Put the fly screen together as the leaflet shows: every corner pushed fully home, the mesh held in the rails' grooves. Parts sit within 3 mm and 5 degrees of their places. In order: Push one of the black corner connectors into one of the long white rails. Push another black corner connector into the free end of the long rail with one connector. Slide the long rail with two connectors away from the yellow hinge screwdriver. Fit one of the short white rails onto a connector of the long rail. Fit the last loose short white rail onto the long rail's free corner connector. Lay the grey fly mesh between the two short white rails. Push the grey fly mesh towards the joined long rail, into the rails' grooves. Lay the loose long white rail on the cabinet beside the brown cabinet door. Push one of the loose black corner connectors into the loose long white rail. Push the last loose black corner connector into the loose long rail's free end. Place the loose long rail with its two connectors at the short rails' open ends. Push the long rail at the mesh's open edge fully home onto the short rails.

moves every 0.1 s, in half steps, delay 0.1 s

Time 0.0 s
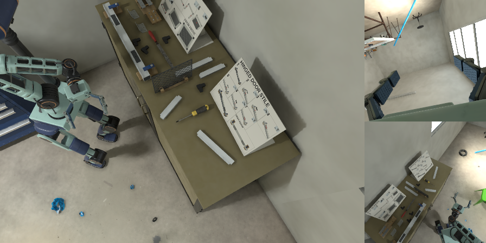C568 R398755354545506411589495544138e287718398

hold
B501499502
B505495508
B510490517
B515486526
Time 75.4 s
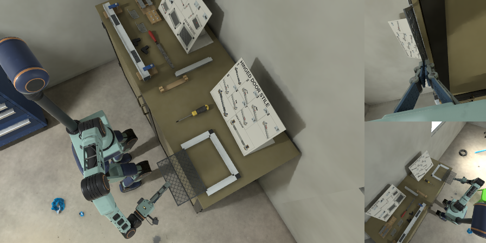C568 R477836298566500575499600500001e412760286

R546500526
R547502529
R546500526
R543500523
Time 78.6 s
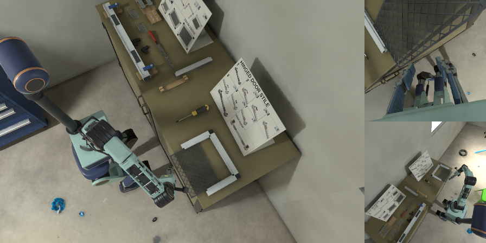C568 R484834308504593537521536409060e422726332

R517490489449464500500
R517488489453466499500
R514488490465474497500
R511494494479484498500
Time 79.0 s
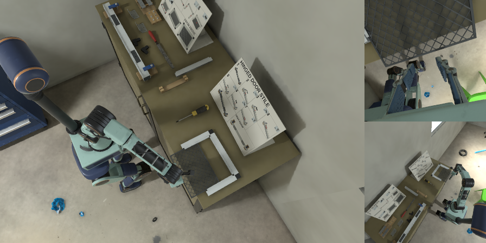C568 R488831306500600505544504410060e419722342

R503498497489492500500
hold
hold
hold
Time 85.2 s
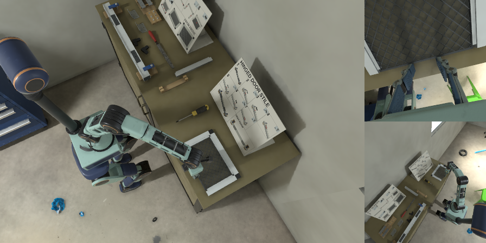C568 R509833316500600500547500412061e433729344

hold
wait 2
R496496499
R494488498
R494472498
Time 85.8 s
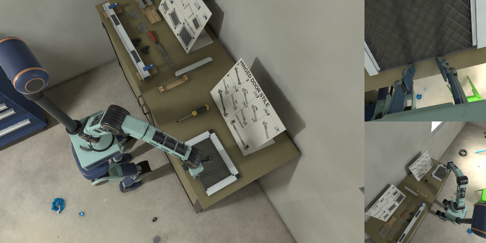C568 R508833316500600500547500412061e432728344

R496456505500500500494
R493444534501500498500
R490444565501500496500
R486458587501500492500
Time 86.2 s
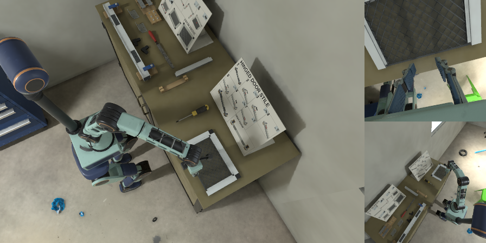C568 R507823321501600500547500412055e426724348

R486476598502500490500
R487490600502500490500
R487496602501500487500
R487496602501500485500
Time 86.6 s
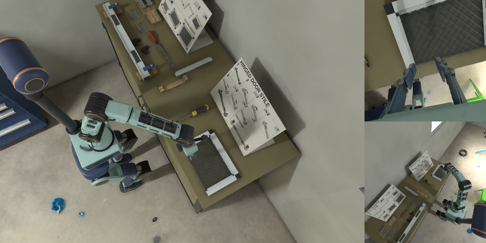C568 R504818342509600501547496412055e414718356

R486496604504500484500
R487498600504500484500
R487498602503500486500
R489496603504500489500
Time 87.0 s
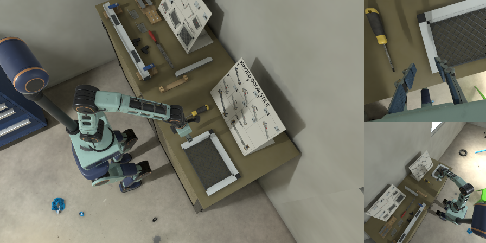C568 R501817365521598502546492412055e404715361

R490496603508500490500
R491498602508500495500
R492498604507498498500
R499500604506498500500
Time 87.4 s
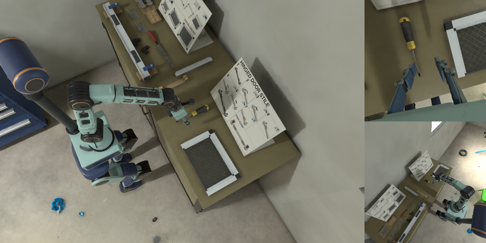C568 R499817388527596506546493411055e402715364

R500500605508500501500
R503500604508500501500
R504502602507498503500
R507502604506498502500
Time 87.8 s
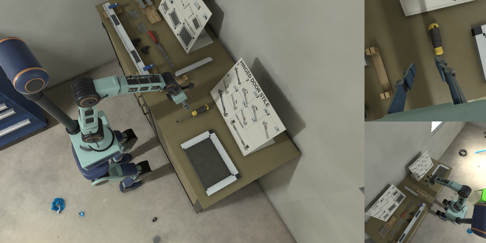C568 R499817411526596511546497411055e409717369

R510502602506498500500
R509502604505500498500
R511502600503500497500
R510502602504500495500
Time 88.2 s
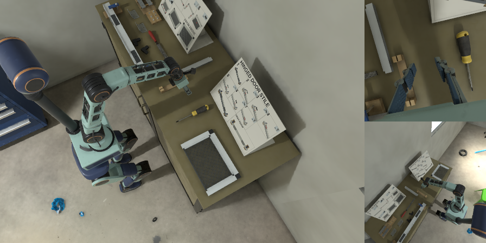C568 R501817434526596514546500411055e417721377

R511502600504500495500
R510502602502500494500
R512506603502500494500
R513510599502500494500
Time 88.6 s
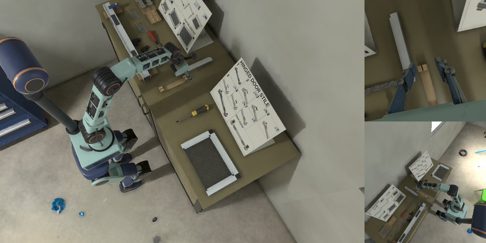C568 R504818456529595515546500411055e424727389

R513514589504500495500
R511520560
R510522530
R507514509
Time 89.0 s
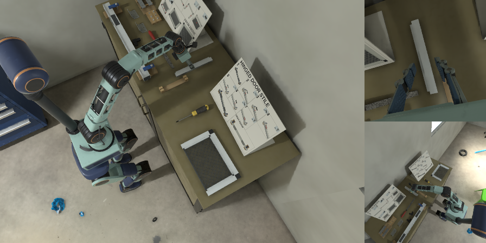C568 R506821472531594516546500411055e428734398

hold
R500500500501498498500
hold
R498500499
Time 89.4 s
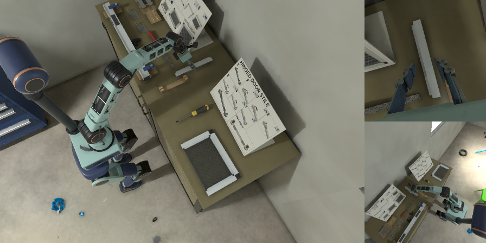C568 R507823473531594516546500411055e428735398

R491500495
R485500490
R483500489
R486498492501500498500
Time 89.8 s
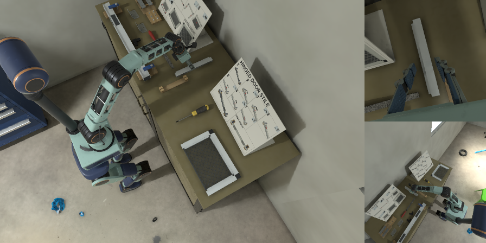C568 R505823472532593517547500412055e426732397

hold
hold
hold
hold
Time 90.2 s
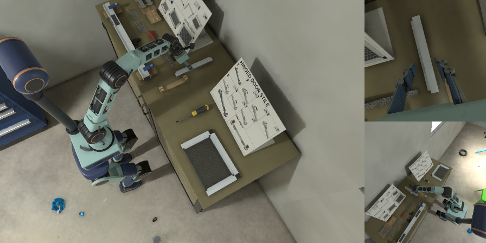C568 R503822471532593517547500412054e425731396

R522522510499500502500
R543544521
R538550519
R518532509
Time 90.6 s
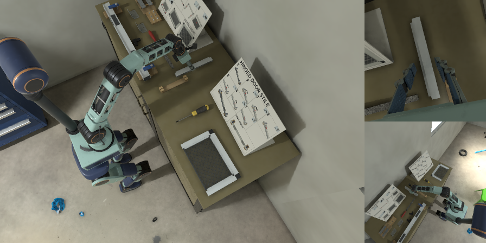C568 R509829474531594516546500411055e431738400

R506516502
R504512501
hold
hold
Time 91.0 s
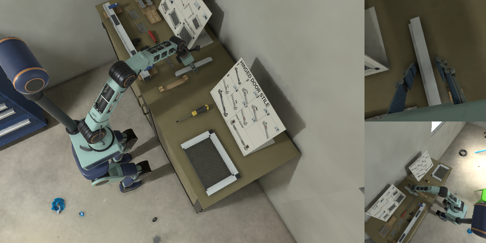C568 R511832474531594516547500412055e432739401

hold
R500500500500498500460
R500500500500498500460
R500500500500500500460
R500500500500500500460
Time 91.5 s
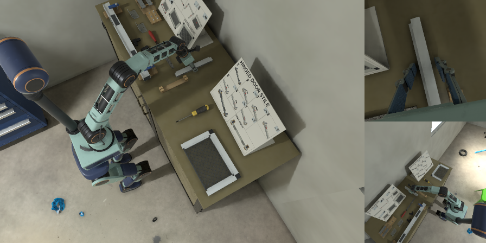C568 R511832474531593517547500412043e432739401

R500502500500500500463
hold
hold
hold
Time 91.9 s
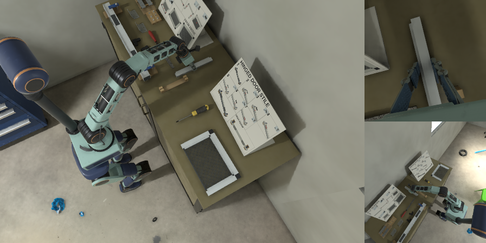C568 R511832474531593517547500412032e432739401

R501496503
R505488504
R508478507
R509474510
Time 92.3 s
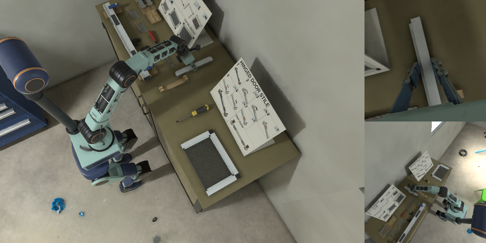C568 R512830475531593517547500412032e433740401

R509472510
R505470508
R498464499
R487460484500502500500e489478479
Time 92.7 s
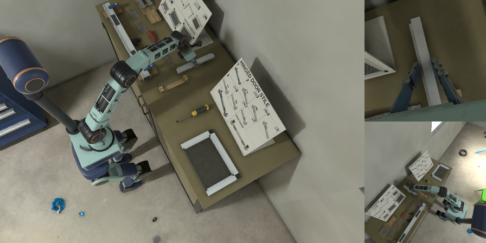C568 R513823476531593517547500412032e432739401

R463466458500510500500
R442478433500518500500
R433486423500530500500
R434494421499540502500
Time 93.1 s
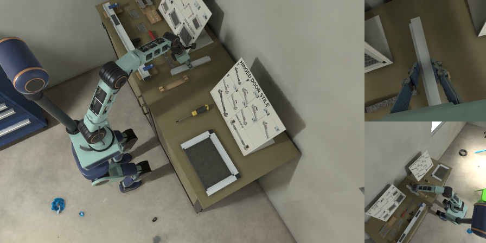C568 R502818464534593513534500406032e421728392

R435500424499548504500
R439500423499552504500
R444500423497554501500
R448500422497556501500
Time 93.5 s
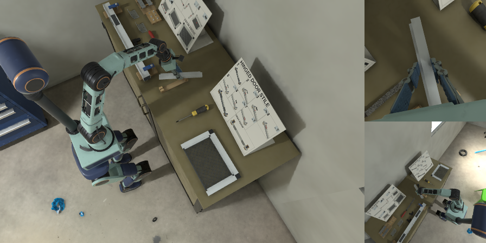C568 R488818447536593500498501400032e408720386

R450500419499558502500
R454500418499558502500
R458500415497560501500
R459500416497558501500
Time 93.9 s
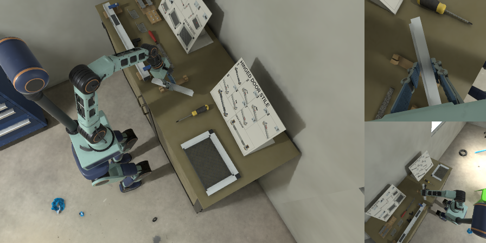C568 R478818429532593485455501411032e401717381

R463500411499556502500
R464502409499554502500
R466508405499552502500
R465516407497546501500
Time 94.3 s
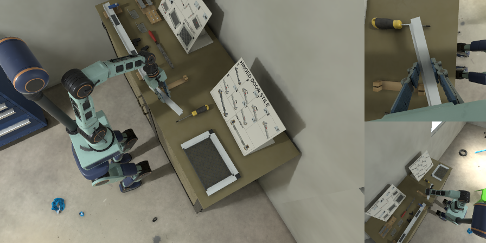C568 R470819409523594474424501436032e396714374

R471538420497536501500
R478556440499526502500
R488554470499514502500
R497538492
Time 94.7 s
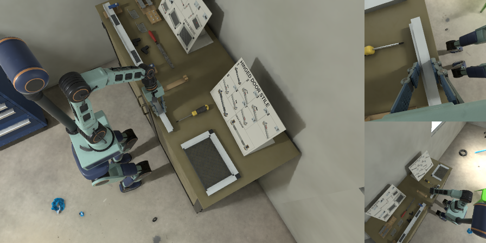C568 R465829396517594469412500452032e396714372

R500524500
R500514500500500500517
R500506500
hold
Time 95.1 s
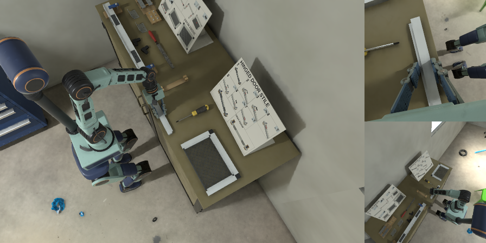C568 R465832396517593469412500453039e397715374

hold
hold
hold
R499480502
R498456506500498500490
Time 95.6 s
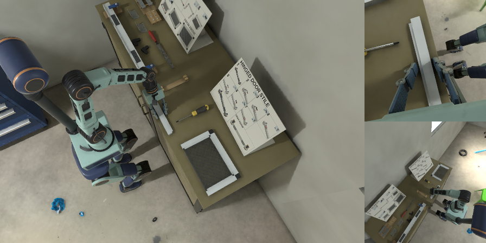C568 R465832396516594469412500453049e397715373

R494436528504490501500
R487432555505484504500
R483440579507478505500
R480458591511476504500
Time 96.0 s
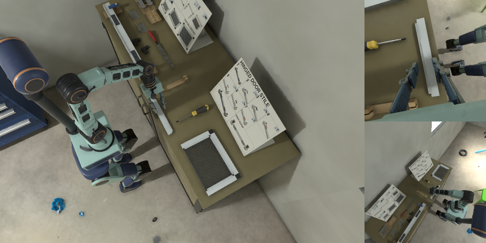C568 R463818405518595473417500445039e392713369

R481470595518472505500
R479476599521470506500
R478478601525468503500
R479482599527466502500
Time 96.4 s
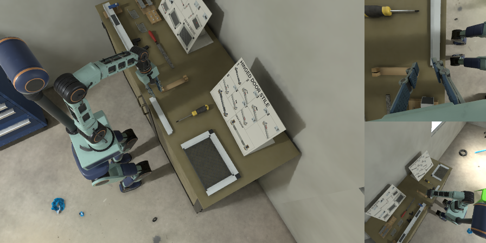C568 R458812426519598490430506429039e391713370

R477482598529464503500
R477484598527462502500
R477486598522462498500
R477490598519462496500
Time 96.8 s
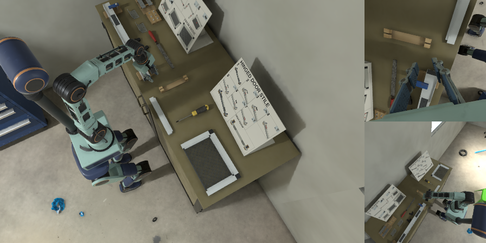C568 R453808447517598514452520415039e391714371

R475492600512462496500
R473496599504464495500
R473498599497464492500
R472500596491466490500
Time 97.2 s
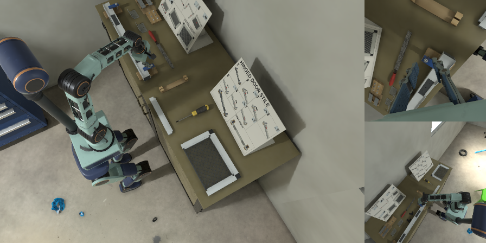C568 R448806469515596523479526406039e396716381

R470502596486466491500
R467504599483466489500
R465506596483468489500
R462506595485470490500
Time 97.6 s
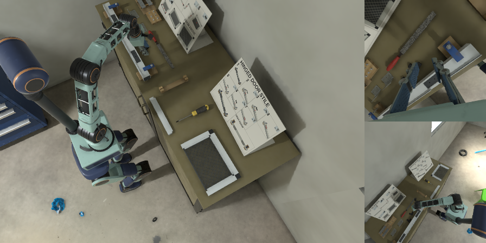C568 R441807491517597516506515401039e401724401

R460508594486470491500
R456512592488472491500
R455518590493474491500
R453524589495476492500
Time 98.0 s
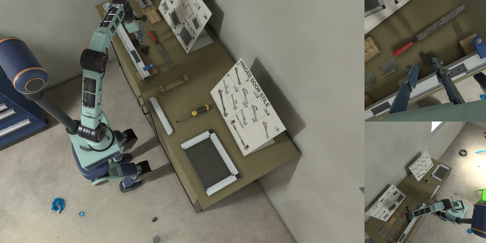C568 R432809511520598509528503404039e400738421

R458544572498478495500
R467558552501482496500
R481552527503488497500
R490538509
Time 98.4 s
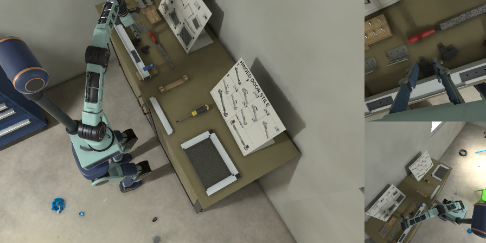C568 R423819525523597510542500409039e398749431

R498520499
hold
R503500499500500500500
hold
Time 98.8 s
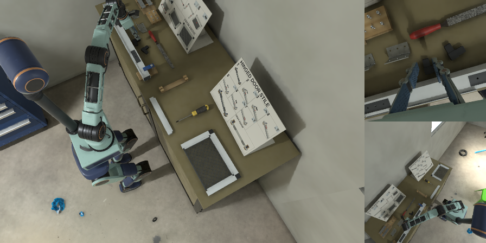C568 R423822526523597511543500410039e397748431

R502504501
R506522502500496500500
R511540504500494500500
R512542507500496500500
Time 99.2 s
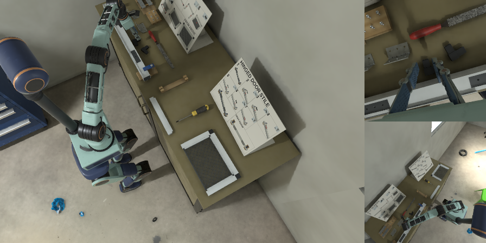C568 R424826526523597511545500410039e398750431

R509532505
R504522501
R502512501
hold
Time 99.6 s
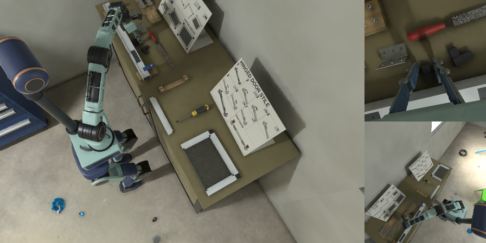C568 R425832527523597512546500411039e399751432

hold
R500500500500498500461
hold
R500500500500500500500
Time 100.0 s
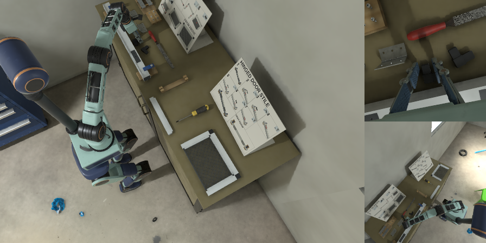C568 R425832527523597512546500411027e399751432

hold
hold
hold
hold
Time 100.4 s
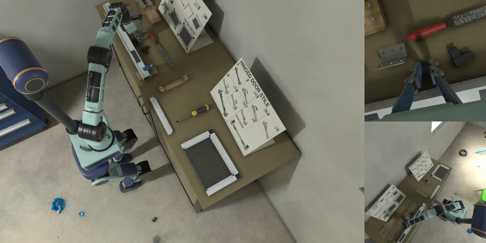C568 R425832527523597512546500411019e399751432

hold
R506478502
R511454500
R521432480
R530424456502500501500
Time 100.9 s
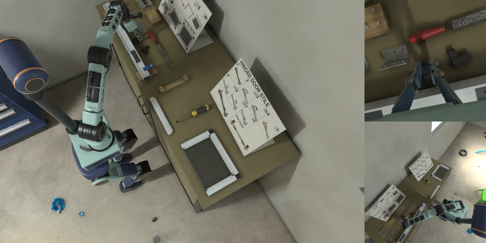C568 R427826526523597512546500411019e400749430

R536428434506500502500
R537440420509498505500
R534456410512498509500
R530466404514498509500
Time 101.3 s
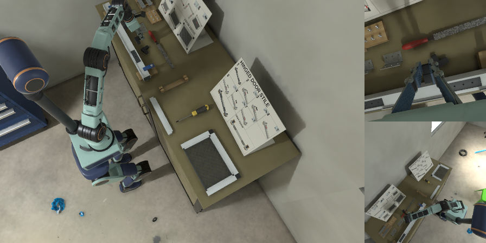C568 R435812511520596518547506412019e403731411

R528476399514498509500
R524484398510498508500
R523492400504500506500
R522494397499500502500
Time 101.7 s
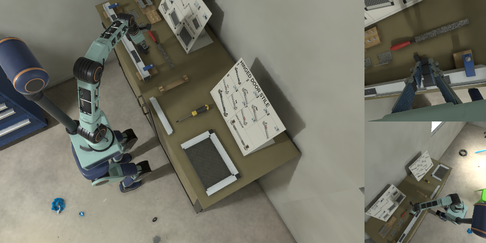C568 R440807489514595528548518414019e400719388

R523496395493500497500
R523498395487502495500
R523500395483502494500
R521502395483502494500
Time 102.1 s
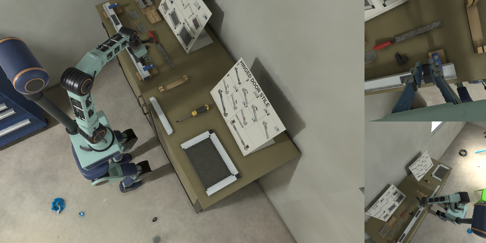C568 R445806466517596523547513413019e393714374

R520508396485502494500
R520518398488502493500
R518542415491502495500
R512566434493502497500
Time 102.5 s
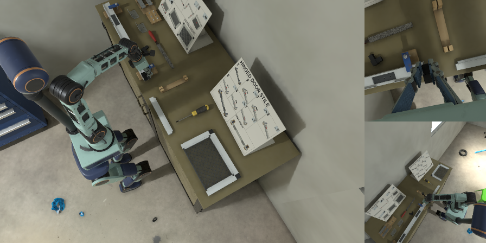C568 R449809444522596515547503412019e387713365

R509586460
R505588482
R502570494
R498544499
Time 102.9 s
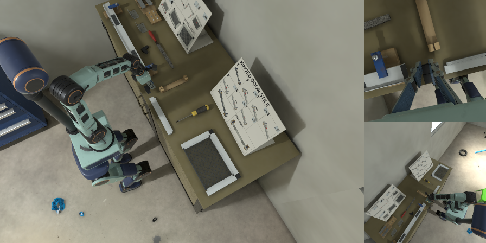C568 R451828436522597511546500411019e391713369

R498520499
hold
hold
hold
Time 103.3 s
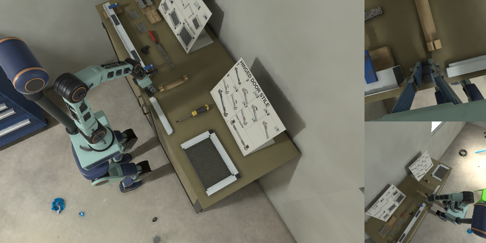C568 R451831436522597512546500411019e392714370

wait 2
R504500495501498498500
R507500492
R504502495502498501500
R501506498
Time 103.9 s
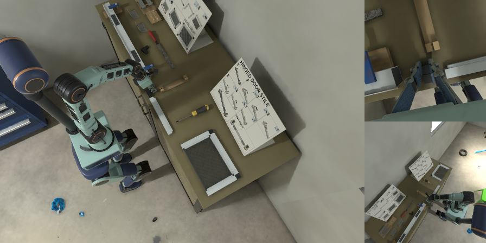C568 R452831435523597513547501412019e391713370

R501508498
R500508500
R500506500
R500500500
